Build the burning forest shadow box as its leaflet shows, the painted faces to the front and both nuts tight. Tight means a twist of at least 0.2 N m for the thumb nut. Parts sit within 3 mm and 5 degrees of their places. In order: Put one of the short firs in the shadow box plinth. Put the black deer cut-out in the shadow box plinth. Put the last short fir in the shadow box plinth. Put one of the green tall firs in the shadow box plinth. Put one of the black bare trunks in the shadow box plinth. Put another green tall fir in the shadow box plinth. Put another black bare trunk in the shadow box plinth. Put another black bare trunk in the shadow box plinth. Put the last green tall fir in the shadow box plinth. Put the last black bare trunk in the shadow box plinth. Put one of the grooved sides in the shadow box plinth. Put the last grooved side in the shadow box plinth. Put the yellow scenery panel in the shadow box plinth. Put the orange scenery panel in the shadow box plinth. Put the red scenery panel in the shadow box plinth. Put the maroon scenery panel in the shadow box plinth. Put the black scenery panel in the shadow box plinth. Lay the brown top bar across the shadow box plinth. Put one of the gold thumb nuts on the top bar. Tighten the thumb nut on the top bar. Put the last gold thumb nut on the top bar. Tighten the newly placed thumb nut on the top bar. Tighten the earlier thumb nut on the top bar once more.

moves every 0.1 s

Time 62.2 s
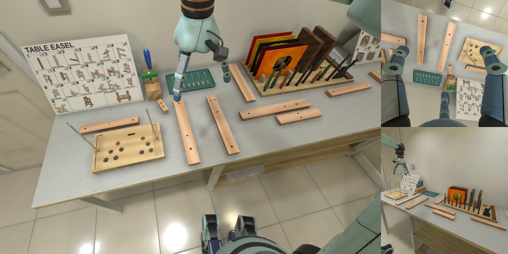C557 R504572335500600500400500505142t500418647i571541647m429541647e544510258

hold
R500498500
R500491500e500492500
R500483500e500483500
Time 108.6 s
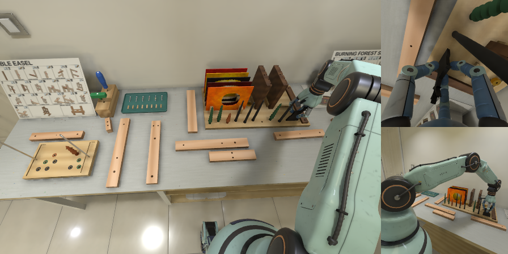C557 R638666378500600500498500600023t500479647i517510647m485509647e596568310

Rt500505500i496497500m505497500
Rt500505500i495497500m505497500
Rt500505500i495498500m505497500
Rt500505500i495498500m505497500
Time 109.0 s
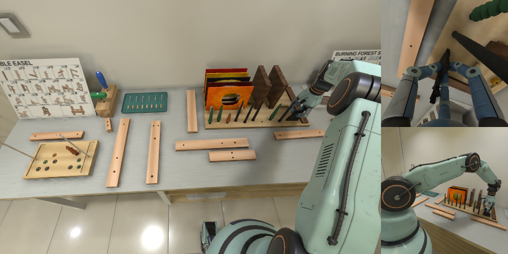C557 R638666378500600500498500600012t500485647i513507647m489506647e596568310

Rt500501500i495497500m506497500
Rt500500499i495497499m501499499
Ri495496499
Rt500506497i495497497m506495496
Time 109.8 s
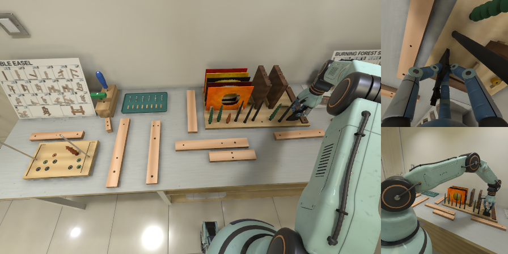C557 R638666378500600500498500600001t500488646i505503645m494505646e596568310

R501495500t500514493
R500493500i485491489m519488487
R500491500t500515492
R500490500i484490488m520487486
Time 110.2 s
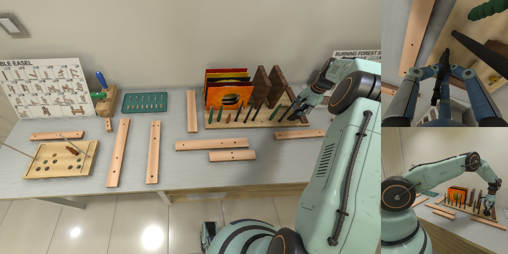C557 R638663378500600500498500600000t500488646i505503645m495505646e596566310

R500489500t500514491i482491486m521488484
R500490500t500516490i479490484m523488482
R500492500
R500493500t500515491
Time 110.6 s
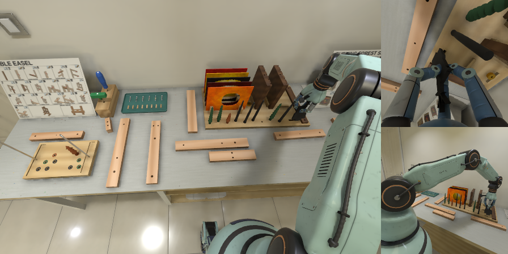C557 R638659378500600500498500600000t500491645i505501644m495502646e596564309

R500495500t500513492i482491487m521489485
R500497500t500510495i486494491m517492489
hold
hold
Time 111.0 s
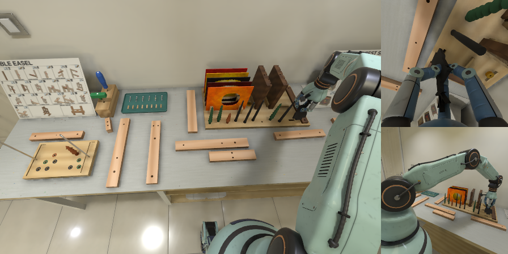C557 R638657378500600500498500600000t500491645i506501645m495502646e595564309

hold
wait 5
R500495497
R500490494
R501484491
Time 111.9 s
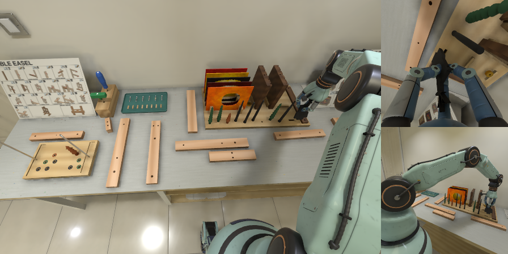C557 R638655377500600500498500600000t500491645i506501645m495502646e595561308

R501480486
R499479477
R497481469
R495484465t500511493i484493489m518491487
